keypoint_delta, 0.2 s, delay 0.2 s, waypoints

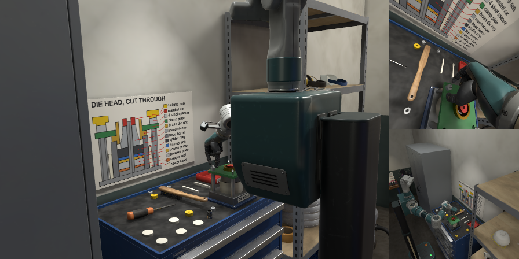R 61 337 1218, 0 100 2, -48 -2 88, 20, tips 15 21 125, 15 68 126, 6 44 71, -10 41 65, -21 39 59. Base. Camera 496, -1 16 99, 100 4 0

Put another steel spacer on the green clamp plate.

R493487447481500498522501498t500503500i500501500m500500502r500500500l500500500 B500500500
